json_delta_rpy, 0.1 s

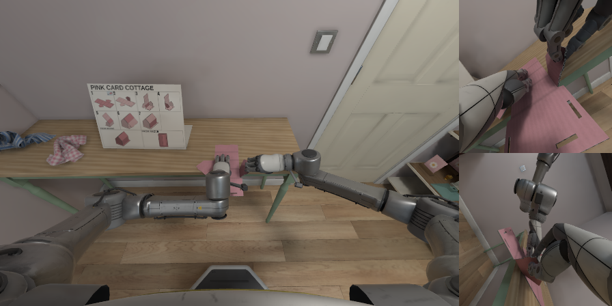R 528 -77 50, 36 63 -69, -30 78 55, 0, tips 17 37 131, 19 55 130, 7 47 76, -11 43 68. L 527 19 -23, 13 0 -99, -99 -1 -13, 38, tips 31 -106 99, 29 -155 105, 5 -165 110, -19 -156 105. Base. Head 0 49. Camera 132 -2 608, 66 0 -75, 0 -100 0

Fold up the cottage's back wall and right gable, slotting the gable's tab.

{"right": {"position": {"x": 0.9, "y": 2.4, "z": 0.3}, "rotation": {"roll": -1.7, "pitch": 0.0, "yaw": -0.8}, "grip": 0.17, "thumb": {"thumb_x": -0.5, "thumb_y": -1.3, "thumb_z": 0.5}, "index": {"index_x": -0.3, "index_y": 1.7, "index_z": 0.0}}, "left": {"grip": 0.39}}
